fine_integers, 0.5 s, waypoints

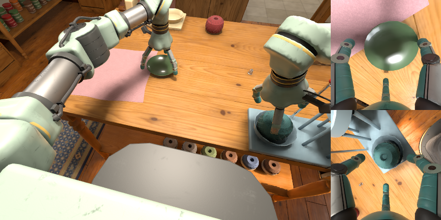R 426 -228 938, 13 -37 -92, -30 87 -39, 104, tips 0 -60 147, 52 30 146, -52 30 147. L 653 170 843, 0 0 -100, 100 0 0, 142, tips 0 83 146, 71 -41 146, -71 -41 147. Camera 96 16 1333, 54 13 -83, 23 -97 0
42594,-22807,93796,-5041,29754,-6084,10437,0,-5998,14685,5207,3023,14644,-5213,3045,14655,65282,16991,84324,22234,22174,13,14210,0,8308,14650,7097,-4111,14636,-7110,-4124,14659

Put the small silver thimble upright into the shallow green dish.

42600,-22863,93772,-5041,29758,-6085,10398,0,-6089,14676,5221,3030,14654,-5184,3017,14658,64727,17746,87986,22241,22169,16,14210,0,8257,14681,7098,-4108,14631,-7176,-4153,14619
